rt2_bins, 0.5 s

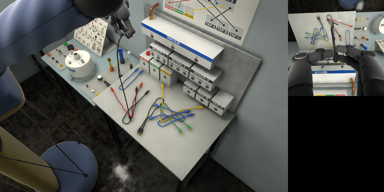R 696 -242 1341, 5 0 -100, 0 100 0, 6, tips 0 -17 158, 15 8 161, -15 15 161. Base. Camera 254 -969 1961, 35 49 -80, 76 -64 -6

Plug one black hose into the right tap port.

0 130 124 160 128 128 128 255 128 130 127 128 127 128 128 127 127 128 128 128
